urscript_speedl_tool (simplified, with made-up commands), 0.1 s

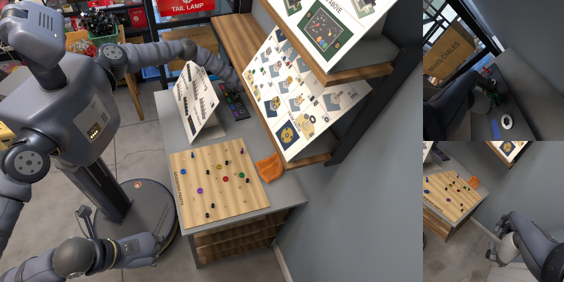R -178 730 164, 0 100 0, 93 0 37, 11, tips 17 28 107, 17 66 108, 6 43 74, -10 40 66, -21 39 60. L 127 1039 1063, -1 100 6, 28 6 -96, 4, tips 16 -37 124, 24 -58 126, 6 -54 125, -10 -43 56, -22 -42 51. Base. Camera 1082, -1 81 58, 100 1 0

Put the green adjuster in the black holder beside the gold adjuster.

right: speedl(in_tool([0.000, 0.000, 0.000, 0.00, 0.00, 0.00]), a=5)
right: rq_move(224)
right: set_thumb([0.000, 0.000, 0.000])
right: set_index([0.000, 0.000, 0.000])
right: set_middle([0.000, 0.000, 0.000])
right: set_ring([0.000, 0.000, 0.000])
right: set_little([0.000, 0.000, 0.000])
left: speedl(in_tool([0.000, 0.000, 0.000, 0.00, 0.00, 0.00]), a=5)
left: rq_move(255)
left: set_thumb([0.000, 0.000, 0.000])
left: set_index([0.000, 0.000, 0.000])
left: set_middle([0.000, 0.000, 0.000])
left: set_ring([0.000, 0.000, 0.000])
left: set_little([0.000, 0.000, 0.000])
set_base([0.000, 0.000, 0.00])
